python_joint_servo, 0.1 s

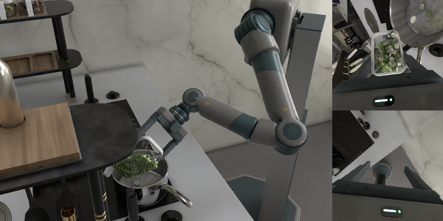R joints 111 12 -81 63 -77 111 -125, 675 -57 552, 0 0 -100, 0 -100 0, 128. L joints -48 41 47 135 5 -77 -44, 299 740 235, 41 76 -50, -53 -25 -81, 103. Torso joints 914. Camera -174 1532 999, 36 -76 -54, -91 -42 -2
right.servo_j([1.938, 0.207, -1.408, 1.091, -1.347, 1.940, -2.186])
right.gripper.move(0.128)
left.servo_j([-0.842, 0.718, 0.822, 2.359, 0.093, -1.338, -0.764])
left.gripper.move(0.103)
torso.move(0.914)

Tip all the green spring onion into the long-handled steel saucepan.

right.servo_j([1.937, 0.207, -1.408, 1.092, -1.347, 1.940, -2.186])
left.servo_j([-0.835, 0.696, 0.721, 2.376, -0.102, -1.314, -0.775])
left.gripper.move(0.092)
